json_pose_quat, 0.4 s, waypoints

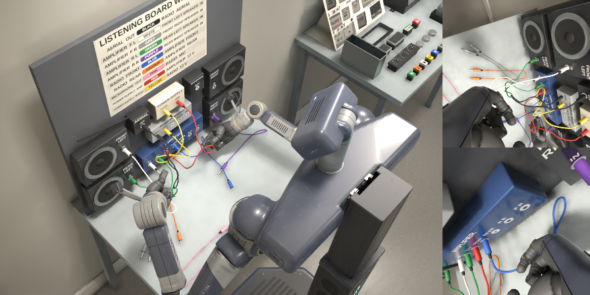R 550 -66 128, -3 99 -15, 64 -10 -77, 13, tips 17 27 106, 17 66 107, 7 43 74, -10 40 67, -21 39 59. L 396 246 405, 45 -88 -15, -25 -29 92, 12, tips 18 -28 106, 18 -67 108, 7 -44 74, -10 -40 66, -21 -39 59. Base. Camera -272 718 1571, 42 -45 -79, -71 -70 2
{"right": {"position": [0.550, -0.066, 0.128], "rotation": [0.618, -0.710, -0.265, -0.210], "gripper": 0.013, "thumb": [0.017, 0.027, 0.106], "index": [0.017, 0.066, 0.107], "middle": [0.007, 0.043, 0.074], "ring": [-0.010, 0.040, 0.067], "little": [-0.021, 0.039, 0.059]}, "left": {"position": [0.396, 0.246, 0.405], "rotation": [0.596, 0.758, 0.041, 0.263], "gripper": 0.012, "thumb": [0.018, -0.028, 0.106], "index": [0.018, -0.067, 0.108], "middle": [0.007, -0.044, 0.074], "ring": [-0.010, -0.040, 0.066], "little": [-0.021, -0.039, 0.059]}, "base": [0.000, 0.000, 0.000]}

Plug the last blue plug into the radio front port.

{"right": {"position": [0.513, -0.077, 0.119], "rotation": [0.569, -0.639, -0.478, -0.198], "index": [0.016, 0.067, 0.107], "little": [-0.021, 0.039, 0.058]}, "left": {"position": [0.395, 0.246, 0.405], "rotation": [0.597, 0.757, 0.041, 0.263], "index": [0.018, -0.067, 0.107]}}
